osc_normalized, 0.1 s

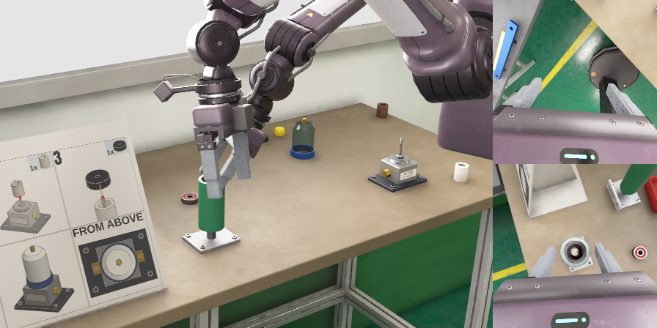R 513 196 137, 32 43 -85, 80 -60 0, 65. L 349 390 245, -23 11 -97, 21 -97 -15, 110. Camera -268 1327 762, 49 -78 -40, -84 -54 2

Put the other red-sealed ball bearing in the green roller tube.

[-0.002, -0.031, 0.108, 0.001, -0.003, -0.014, -0.13, 0.000, 0.000, 0.000, 0.000, 0.000, 0.000, -1.00]
